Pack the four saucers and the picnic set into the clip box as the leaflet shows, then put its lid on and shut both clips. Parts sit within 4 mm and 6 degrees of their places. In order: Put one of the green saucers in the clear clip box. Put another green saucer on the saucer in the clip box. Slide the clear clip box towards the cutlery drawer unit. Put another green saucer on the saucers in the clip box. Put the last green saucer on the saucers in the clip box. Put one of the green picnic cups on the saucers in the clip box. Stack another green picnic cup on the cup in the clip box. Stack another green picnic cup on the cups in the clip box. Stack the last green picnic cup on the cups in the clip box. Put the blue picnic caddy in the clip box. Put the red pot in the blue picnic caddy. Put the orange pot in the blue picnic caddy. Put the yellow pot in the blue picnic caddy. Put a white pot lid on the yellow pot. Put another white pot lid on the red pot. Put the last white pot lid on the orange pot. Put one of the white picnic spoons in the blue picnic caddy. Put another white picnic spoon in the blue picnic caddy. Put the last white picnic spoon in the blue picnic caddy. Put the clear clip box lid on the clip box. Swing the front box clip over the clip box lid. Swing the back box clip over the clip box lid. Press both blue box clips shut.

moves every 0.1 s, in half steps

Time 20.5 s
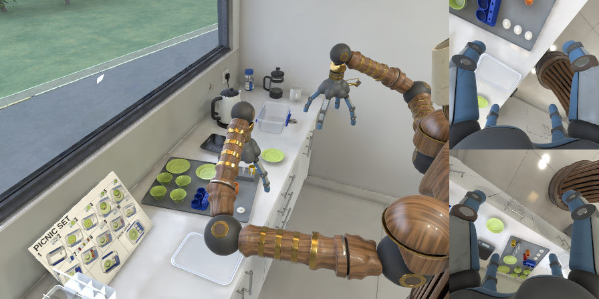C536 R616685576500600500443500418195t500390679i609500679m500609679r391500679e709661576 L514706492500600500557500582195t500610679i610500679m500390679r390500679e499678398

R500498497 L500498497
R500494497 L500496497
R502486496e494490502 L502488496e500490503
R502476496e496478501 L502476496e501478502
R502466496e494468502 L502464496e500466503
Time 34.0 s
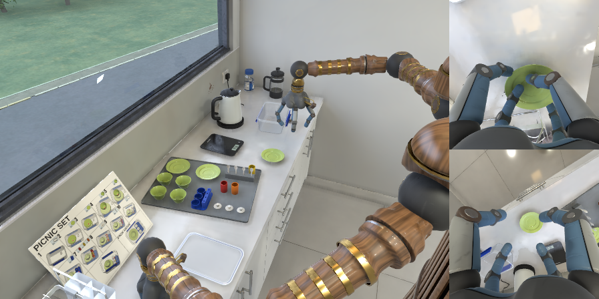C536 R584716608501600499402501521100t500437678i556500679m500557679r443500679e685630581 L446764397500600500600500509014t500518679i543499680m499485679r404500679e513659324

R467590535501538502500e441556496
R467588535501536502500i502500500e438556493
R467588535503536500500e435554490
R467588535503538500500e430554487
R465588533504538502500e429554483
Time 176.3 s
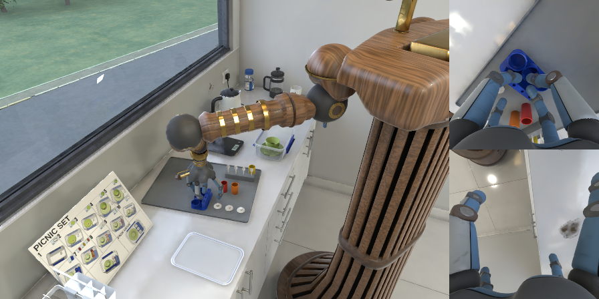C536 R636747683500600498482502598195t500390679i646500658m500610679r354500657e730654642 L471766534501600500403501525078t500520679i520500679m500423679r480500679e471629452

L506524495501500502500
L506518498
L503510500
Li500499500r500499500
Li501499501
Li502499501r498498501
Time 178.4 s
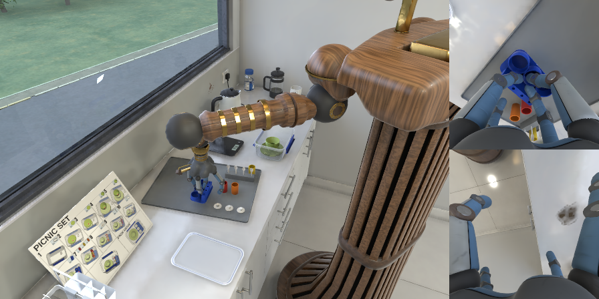C536 R640742697500600497486503599172t500404679i646500658m500595679r354500657e728652644 L472755535500600501403500524078t500520679i516501681m500423679r484499680e471626449

R531466590500510500500t500505500m500489500 L533414538502488499500
R527468583502508499500t500505500m500489500 L548428554499482498500i494499498e488470540
R521474569503508500500t500506500m500489500 L559446568499478498500e486486563
R515480551503506500500t500508500m500489500 L566464578502476499500r503501499e485502574
R509486532t500508499m500488500 L570478580502474499500e488520580
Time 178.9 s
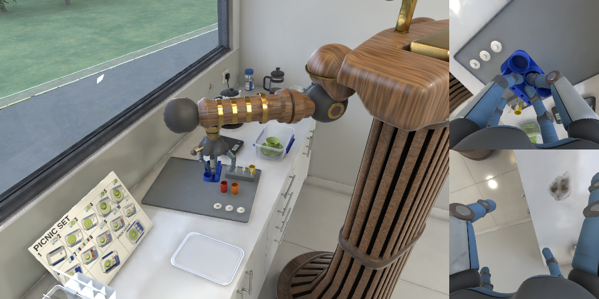C536 R646735716499600497493503600145t500414679i646500658m500578679r354500657e723646648 L487740553500600502400500505078t500520679i515500681m500423679r483499680e469619459

R503492513t500508499m500488500 L573486580502474499500e490526589
Rt500508500m500488500 L571492581502474499500e493528592
Rt500508500m500488500 L571496581502474499500
Rt500509500m500488500 L571498581502474499500
Rt500508500m500488500 L572500578502474499500
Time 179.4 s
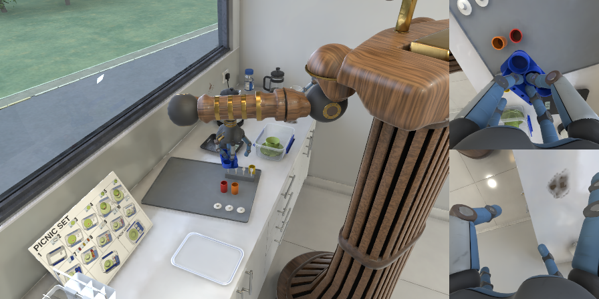C536 R646735717500600498493502600114t500427679i646500658m500560679r354500657e722645649 L506738575501600502402501479078t500520679i515500681m500423679r483499681e467627483

Rt500510500m500488500 L570500580502472499500e511534594
Rt500512500m500488500 L570500580503472497500e516528597
Rt500512500m500487500 L572498578503474497500
Rt500512500m500487500 L570498580502474499500
Rt500512500m500489500 L570498582502474499500
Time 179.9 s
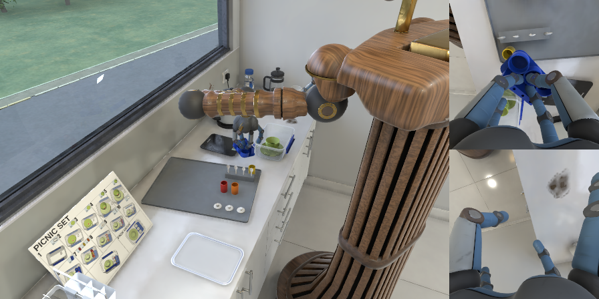C536 R646735717500600498493502600077t500445679i646500658m500542679r354500657e723646649 L526739598501600503411502455078t500520679i514500681m500423679r483499681e472635508

Rt500512500m500494500 L571498581502474499500e538526597
Rt500512500m500497500 L570498580503474500500e542518596
Rt500512500 L567498579503474500500e547520592
Rt500502499m500495498r501500501 L567498579503474497500e551522588
Rt500506497i495500504m500487495r505500505 L570498580503472497500
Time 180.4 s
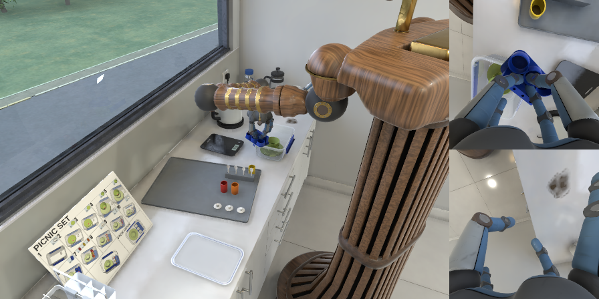C536 R646735717500600498493502600056t500459678i645500658m500535678r354500658e723645649 L545739621502600503425504433078t500520679i514500681m500423679r483499681e484641533

Rt500501500i501500500m500499500r500499500 L570498577503472497500
Rt500508499i498500502m500494498r502500502 L572498578503474497500e566518584
Rt500512496i494500505m500488494r504500503 L570500580504474499500e570514582
Rt500500501i502500499m500505502r498500498 L570500580504474499500e574514578
L567502577502474499500e579514574
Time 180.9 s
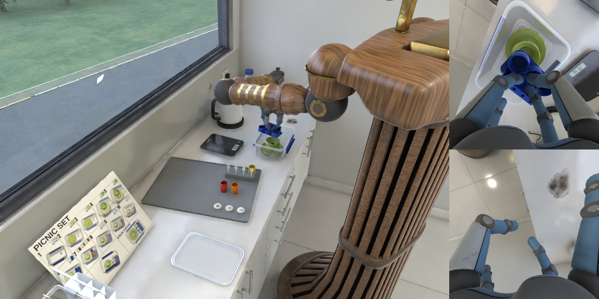C536 R646735717499600498493502600041t500467677i642500661m500528676r357500660e723645649 L564739644502600504445505417078t500520679i514500681m500423679r483499681e501645555

L562502571503476497500e577514566
Rt500498501 L554506559504480499500
L538504541504486499500
L520502523503492500500
L508500509503496500500
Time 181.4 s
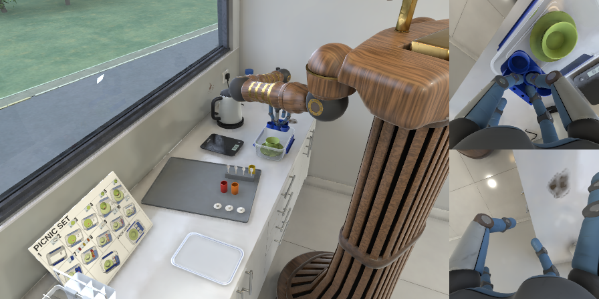C536 R646735717499600498493502600053t500463679i646500658m500536679r354500657e723645649 L575741656502600505458505410078t500520679i514500681m500423679r483499681e517648567

hold
L499498498
hold
hold
hold
hold
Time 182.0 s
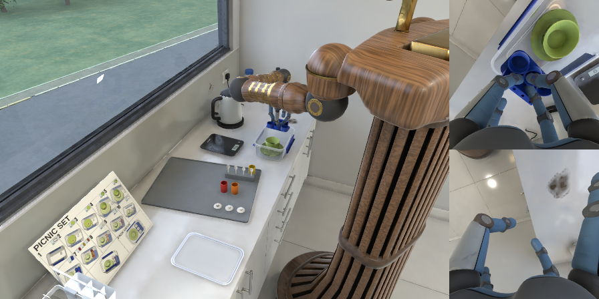C536 R646735717499600498493502600053t500463679i646500658m500536679r354500657e723645649 L575741657502600506458506410078t500520679i514500681m500423679r483499681e517648567

L499496496500498500500
R499496496 L498496494
hold
R499496496
hold
hold
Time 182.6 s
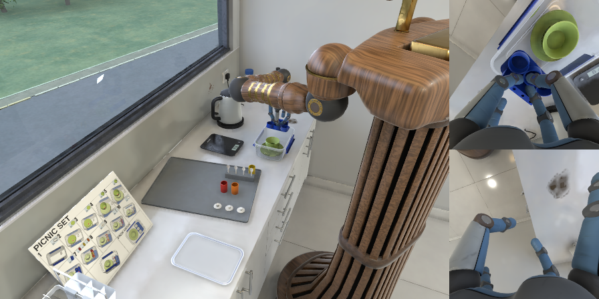C536 R646735717499600498493502600053t500463679i646500658m500536679r354500657e723645649 L575741657502600506459506409078t500520679i514500681m500423679r483499681e517648567

L503512497499502498500
L506530498499502496500
L506548498e521526506
L503560497e524530506
L503568497e528538505
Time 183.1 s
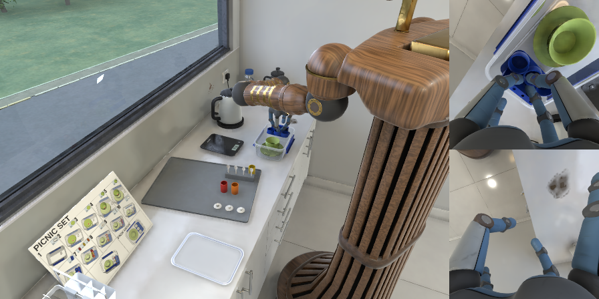C536 R646735717499600498493502600053t500463679i646500658m500536679r354500657e723645649 L576753657504600504458506409078t500520679i514500681m500423679r483499681e520653567

L502568496e527540500
L500554497e525528504
L499540496
L497524497
L499516496
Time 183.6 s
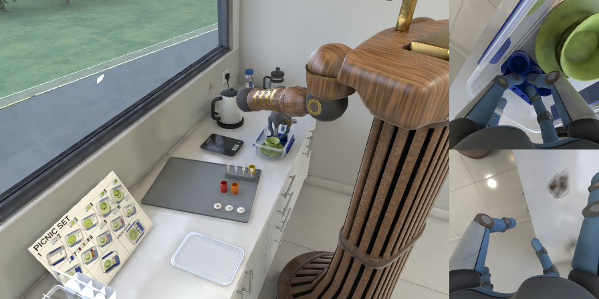C536 R646735717499600498493502600053t500463679i646500658m500536679r354500657e723645649 L576766657504600505458506409078t500520679i514500681m500423679r483499681e524661567

L500506497
hold
hold
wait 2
L499502496
L499506496
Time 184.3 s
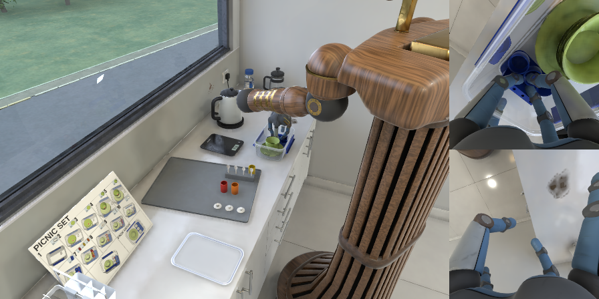C536 R646735717499600498493502600053t500463679i646500658m500536679r354500657e723645649 L576767657504600505458506409078t500520679i514500681m500423679r483500681e525662567

L500504497
L500502497
hold
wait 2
Li507500501r495500500
Lr493500501
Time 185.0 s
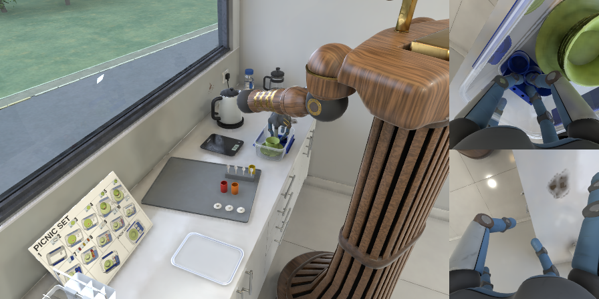C536 R646735717499600498493502600053t500463679i646500658m500536679r354500657e723645649 L576768657504600505458506409078t500520679i515500681m500423679r483499680e525662567

hold
L500498497i505500501
Li503500500r499500500
Li502500500r502500500
Li501500501r504500500
Li500500501r506500499
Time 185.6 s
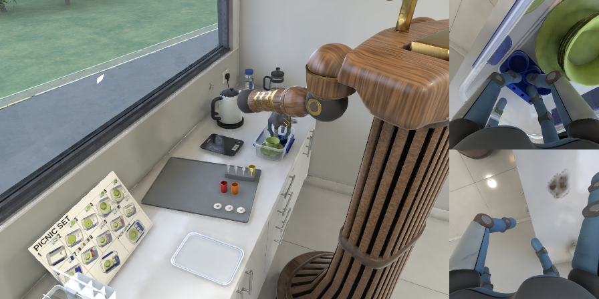C536 R646735717499600498493502600053t500463679i646500658m500536679r354500657e723645649 L576768657504600505458506409078t500520679i520500681m500423679r480500681e525662567

Li498500501r507500499
Li497501501r502500500
Li498500500r498500500
Li499500499r495499500
L500494497i502500499r493499500
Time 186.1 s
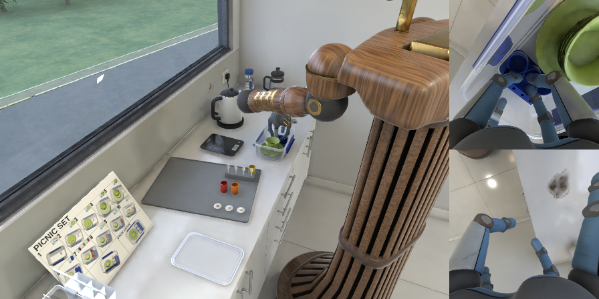C536 R646735717499600498493502600053t500463679i646500658m500536679r354500657e723645649 L576768657504600505458506409078t500520679i518500682m500423679r481499681e525662567

L499480498500502500500i501500499r493499501
L499464498r498500501
L500506494500498500500r502500500
L500524494500498500500r504500500
Lr504500499
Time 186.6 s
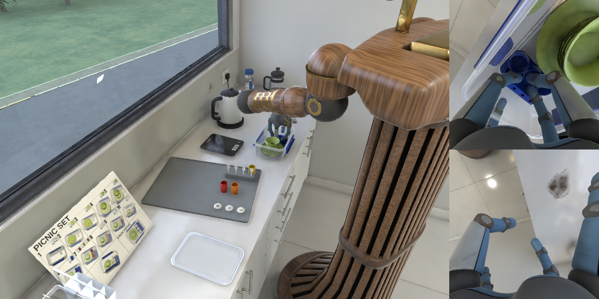C536 R646735717499600498493502600053t500463679i646500658m500536679r354500657e723645649 L577767657504600505458506409078t500520679i519500681m500423679r479499681e525663567

Li501500500r501501499
Li501500499
L499486496
L499450496i502500499r498500499e490474506
L499416498e482454510
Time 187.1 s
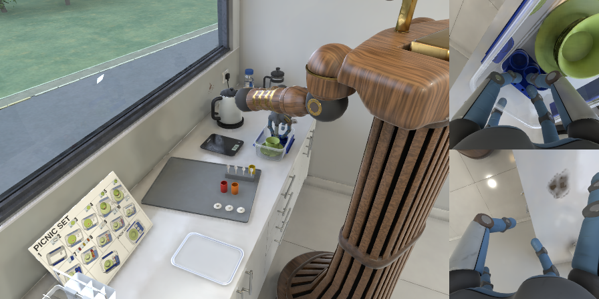C536 R646735717499600498493502600053t500463679i646500658m500536679r354500657e723645649 L576761657504600505458506409078t500520679i520500680m500423679r479500679e523660567

L499400498i502500499e481450509
L495404488e477456501
L479418468498492501500r499500500e463462488
L462436445498486504500e449470473
L448460429497482505500e442478461
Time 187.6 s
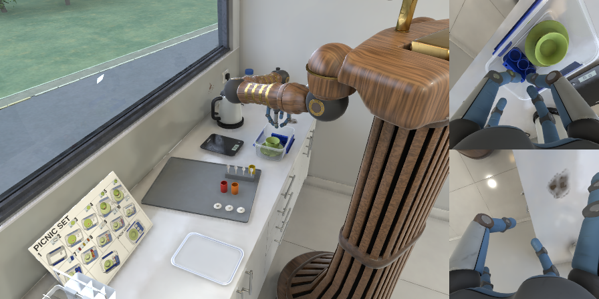C536 R646735717499600498493502600053t500463679i646500658m500536679r354500657e723645649 L571739649501600506464506407078t500520679i522500679m500423679r478500679e511648563

L441480418497478505500
L437490414498478507500
L436492412498478507500e444494443
L436494412498478507500e448490444
L436496412498478507500e451492442
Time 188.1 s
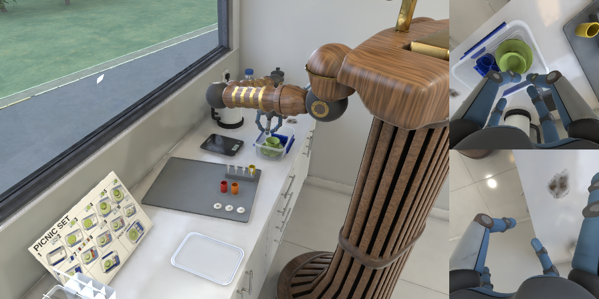C536 R646735717499600498493502600053t500463679i646500658m500536679r354500657e723645649 L554737627494600505484504401078t500520679i522500679m500423679r478500679e494645546

L436500412497478508500
L435500414498476507500
L435500414499476508500e458496431
L435500411499478508500e460490431
L436498412501478507500e464494425
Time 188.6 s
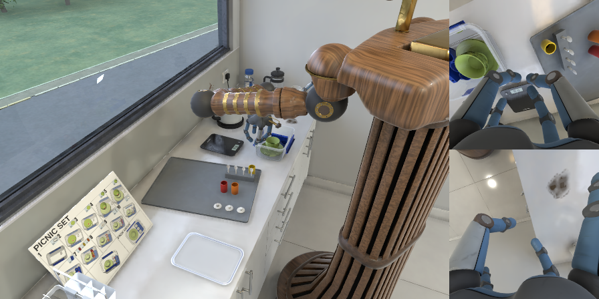C536 R646735717499600498493502600053t500463679i646500658m500536679r354500657e723645649 L536737603486599504505504400078t500520679i522500679m500423679r478500679e480644526

L437500414501478507500e467496423
L439502415501478507500e471494424
L439506415501478507500e475496423
L439508415501478507500e478496421
L439510415502478509500e481498418
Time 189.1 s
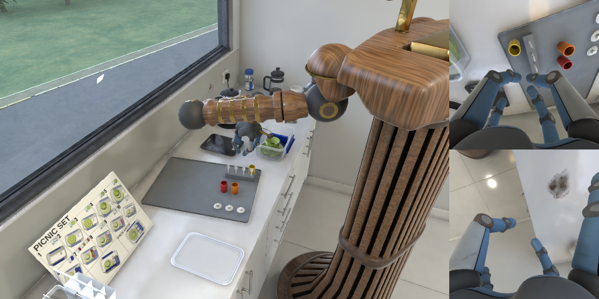C536 R646735717499600498493502600053t500463679i646500658m500536679r354500657e723645649 L519738581479598502525508404078t500520679i522500679m500423679r478500679e472642502

L440518414502478509500e485502417
L439524415502480509500e491504417
L439526418502480509500e494504415
L440526420504480507500e498502416
L447526427504482507500e501502425
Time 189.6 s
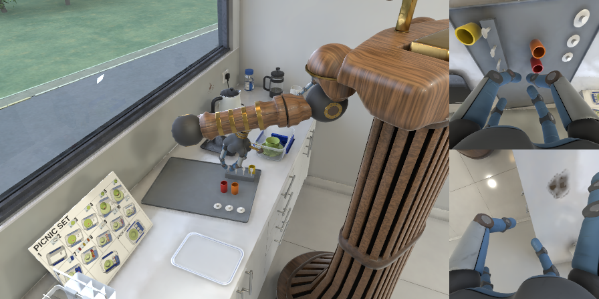C536 R646735717499600498493502600053t500463679i646500658m500536679r354500657e722645649 L502745559472596501543513411078t500520679i522500679m500423679r478500679e470643477

L456522438502484506500e504504441
L471514458501490504500
L483506478503494503500
L494502490
hold
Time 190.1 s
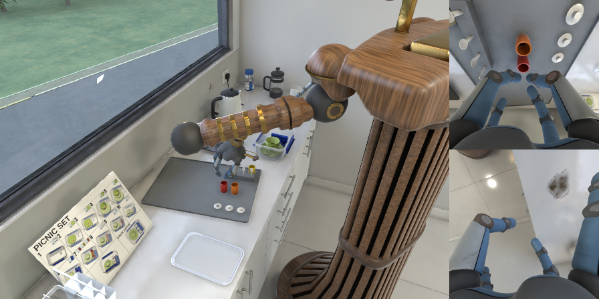C536 R646735717499600498493502600053t500463679i646500658m500536679r354500657e722646649 L496748551469595501548516414078t500520679i522500679m500423679r478500679e470643466

L500500497
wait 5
L502500499
hold
hold
hold
Le505516496
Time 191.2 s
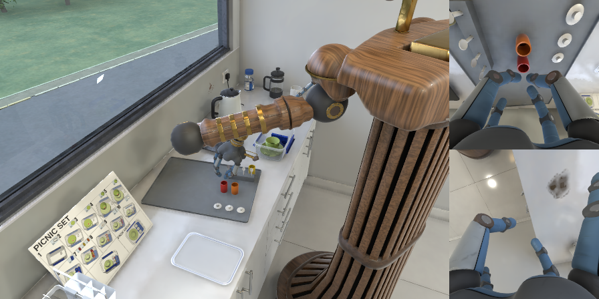C536 R646735717499600498493502600053t500463679i646500658m500536679r354500657e722646649 L496748551469595501548516414078t500520679i522500679m500423679r478500679e470644466

Le514546482
Le522564473
Le529578466
Le530574471
Le531568478
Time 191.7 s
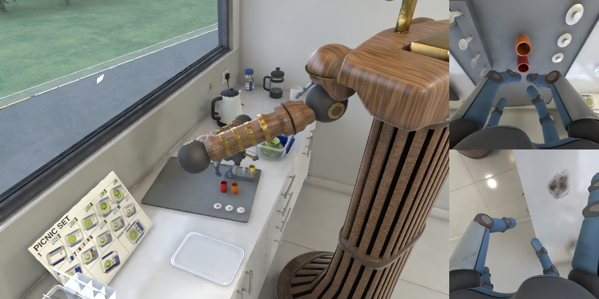C536 R646735717499600498493502600053t500463679i646500658m500536679r354500657e722646649 L496748551469595501548516414078t500520679i522500679m500423679r478500679e476658458

Le534568481
Le536566484
Le538566485
Le539564490
Le542562493
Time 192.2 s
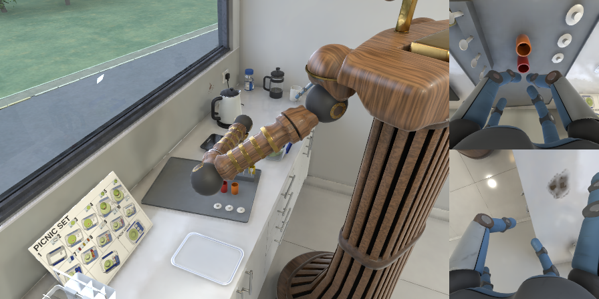C536 R646735717499600498493502600053t500463679i646500658m500536679r354500657e722646649 L496748551469595501548516414078t500520679i522500679m500423679r478500679e485675452

Le550570490
Le549564495
Le545556500
Le548558503
Le549556505
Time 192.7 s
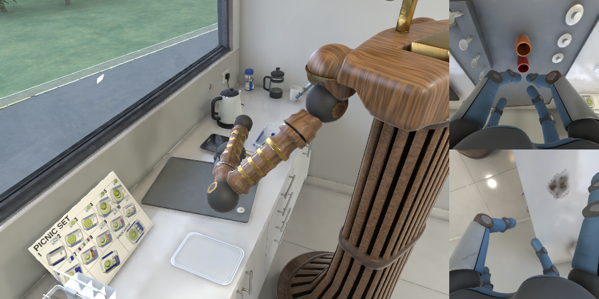C536 R646735717499600498493502600053t500463679i646500658m500536679r354500657e722646649 L496748551469595501548516414078t500520679i522500679m500423679r478500679e499692449

Le551552506
Le550550509
Le550548512
Le552548513
Le553544515
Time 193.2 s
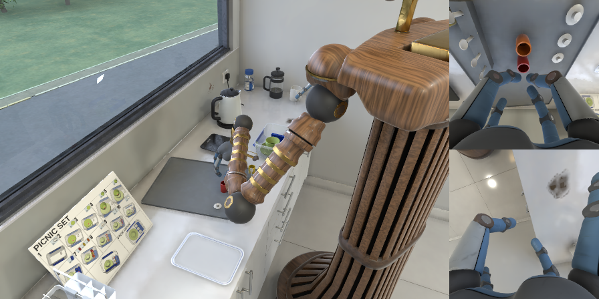C536 R646735717499600498493502600053t500463679i646500658m500536679r354500657e722646649 L496748551469595501548516414078t500520679i522500679m500423679r478500679e513706449

Le553542518
Le554540519
Le554538522
Le552536523
Le547530523
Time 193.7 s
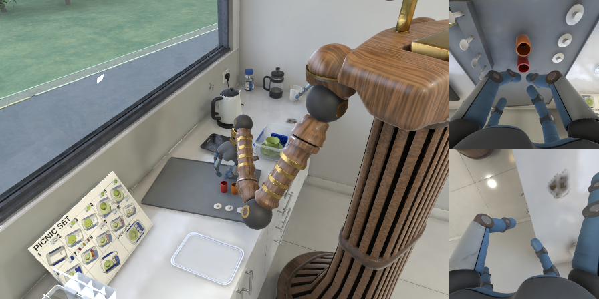C536 R646735717499600498493502600053t500463679i646500658m500536679r354500657e722646649 L496748551469595501548516414078t500520679i522500679m500423679r478500679e528716453

hold
hold
hold
Lt500507500i510500500m500514502r491500500
Lt500517500i515500500m500540500r485500500
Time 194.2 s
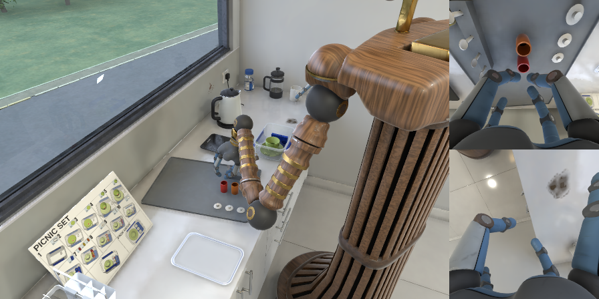C536 R646735717499600498493502600053t500463679i646500658m500536679r354500657e722646649 L496748551469595500548516414075t500524679i526500679m500429680r474500679e531718454

Lr487500500
hold
hold
hold
hold
L499504498m500501500
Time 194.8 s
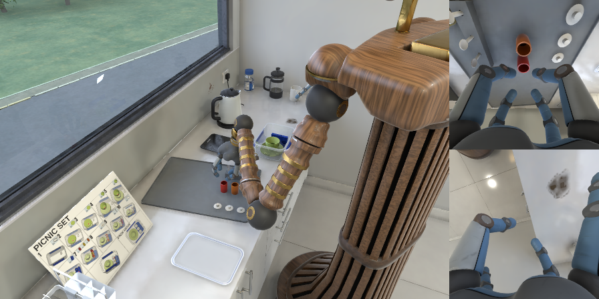C536 R646735717499600498493502600053t500463679i646500658m500536679r354500657e722646649 L496748551469595500548516414055t500537679i537500679m500462679r464500679e531718454

L499508498e487492498
L499510496e478486493
L499512496e476486491
L500512497500500500500e479488494
L499512496e479486494
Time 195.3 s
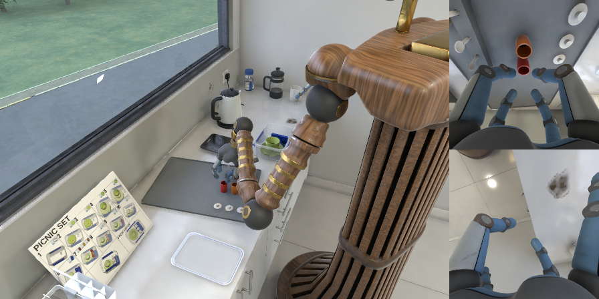C536 R646735717499600498493502600053t500463679i646500658m500536679r354500657e722646649 L496751551468595500548516414054t500537679i537500679m500463679r464500679e527715452

L499520496e475482490
L496532495e479484489
L496540495e481484487
L499542496e474480488
L500538497e479484492
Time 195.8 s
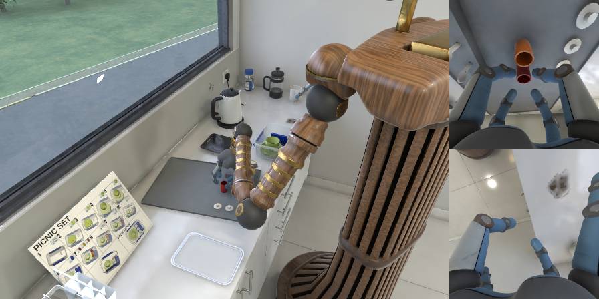C536 R646735717499600498493502600053t500463679i646500658m500536679r354500657e722646649 L496760551468595500549516414054t500537679i537500679m500463679r464500679e520710448

L500528497
L499516496
hold
hold
hold
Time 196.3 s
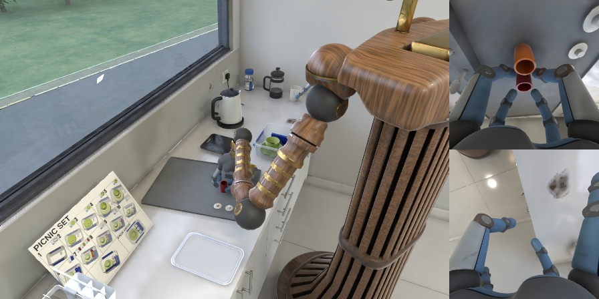C536 R646735717499600498493502600053t500463679i646500658m500536679r354500657e722645649 L496764551469595500548516414054t500537679i537500679m500463679r464500679e520709447

Lt500498500i498500500m500502500r502500500
Lt500494500i495500500m500505500r506500500
Li495500500m500505500
Lt500494500i494500500m500506500r506500500
Lt500494500i494500500m500506500r506500500
Lt500494500i494500500m500506500r506500500
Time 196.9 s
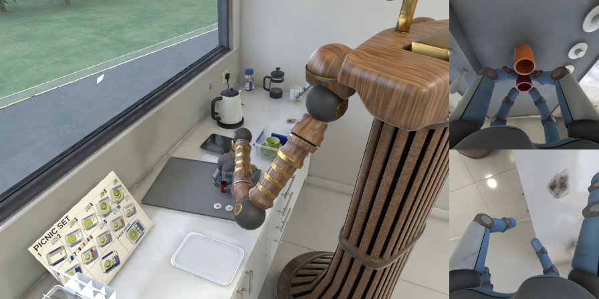C536 R646735717499600498493502600053t500463679i646500658m500536679r354500657e722645649 L496764551469595500548516414040t500529679i530500679m500470679r471500679e520709447

Lt500494500i494500500m500506500r506500500
Lt500500499i499500499m500506499r506500499
Lt500497498i496500498m500504498r504500498
Lt500493496i491500495m500508495r509500495
Lt500489495i485500493m500512493r513500493
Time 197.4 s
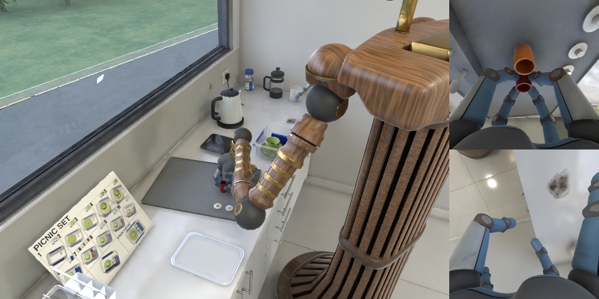C536 R646735717499600498493502600053t500463679i646500658m500536679r354500657e722645649 L496764551469595500548516414032t500526679i527500679m500474679r475500679e520709447

Lt500490496
hold
hold
L502480499m499512495
L502460499
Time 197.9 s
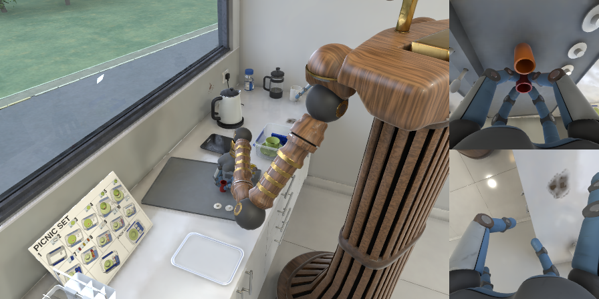C536 R646735717499600498493502600053t500463679i646500658m500536679r354500657e722645649 L496763551469595500548516414030t500525679i526500679m500475678r476500678e520709447

L502446499t500490495i485500493r513500494
L500438500m499513494r514500493
L506424510
L516418521500502500500e459486550
L527428537e439472564
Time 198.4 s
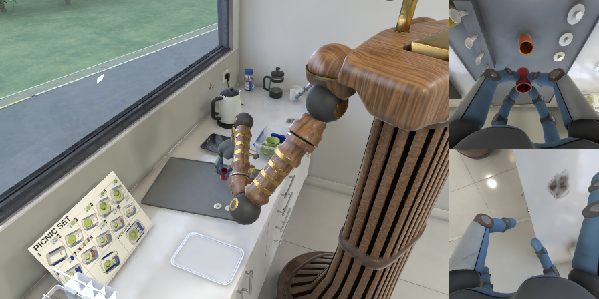C536 R646735717500600498493502600053t500463679i646500658m500536679r354500657e722646649 L498744554469595501548516414030t500524679i526500679m500475678r476500678e514708453

L534442550498502501500e416448574
L543458564500504500500e409434588
L550470575499504498500e423438603
L557482583500504497500e446450611
L560490583502506499500e453444613
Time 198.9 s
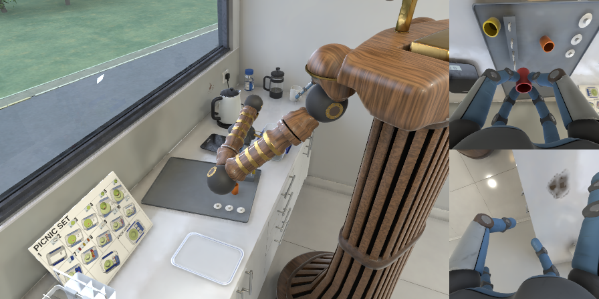C536 R646735717500600498493502600053t500463679i646500658m500536679r354500657e722645649 L509734572469595500545515412030t500524679i526500679m500475678r476500678e495693478

L560494583502506499500e452430615
L558496585502506499500e458418619
L557498583e468412621
L559500582502504496500e480408619
L557498583502506496500e491406620
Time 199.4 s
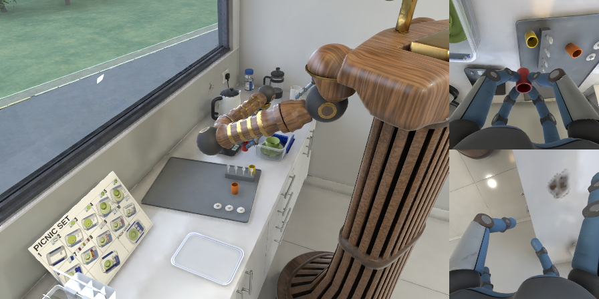C536 R646735717500600498493502600053t500463679i646500658m500536679r354500657e722645649 L526733596469595501542515410030t500524679i526500679m500475678r476500678e485672511

L556498584e507412617
L556498582503504497500e526446602
L556498582503506497500e541480589
L556500582502506496500e551496583
L556500584502506499500t500490495i485501493m500513494e557498580
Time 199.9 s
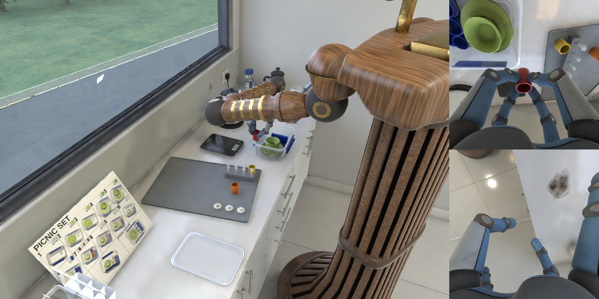C536 R646735717499600498493502600053t500463679i646500658m500536679r354500657e723645649 L541733619470595503538514409030t500524679i526500679m500475678r476500678e493659539

L556500584502506499500e562496579
L556502582e563496575
L554504580503504500500e565492571
L554506583504506499500e571492568
L550506578e570494561
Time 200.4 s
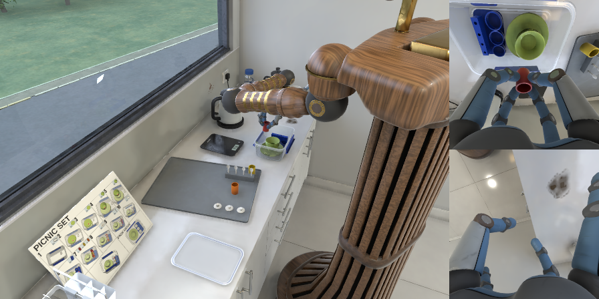C536 R646735717499600498493502600053t500463679i646500658m500536679r354500657e723645649 L557734643471596504534514407030t500524679i526500679m501475678r476500678e511657559

L545508569503504500500e569496554
L534508550503504500500e556500539
L519506531e535500522
L508504515e518498511
hold
